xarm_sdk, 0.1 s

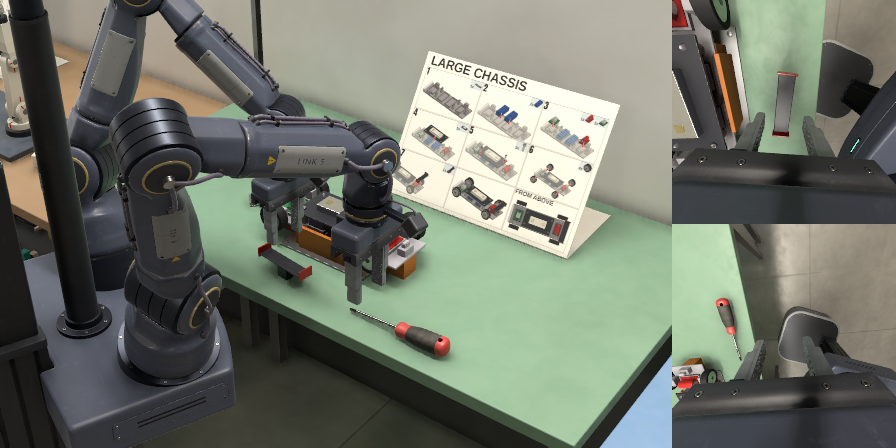R 310 -331 217, 0 0 -100, -93 -36 0, 48. L 355 21 101, -2 0 -100, -97 -26 1, 49. Base. Camera -327 -1349 1101, 42 73 -54, 86 -50 -1
right.set_servo_cartesian([310.1, -330.6, 217.2, 179.9, 0.2, -68.9])
right.set_gripper_position(374)
left.set_servo_cartesian([354.6, 20.6, 100.8, 179.2, 0.4, -74.9])
left.set_gripper_position(379)
base.move(0.0, 0.0, 0.0)

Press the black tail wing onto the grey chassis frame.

right.set_servo_cartesian([310.7, -330.7, 217.1, 179.9, 0.1, -68.9])
left.set_servo_cartesian([351.6, 21.1, 79.2, 179.9, 0.3, -75.6])
base.move(-0.1, -0.1, 0.0)
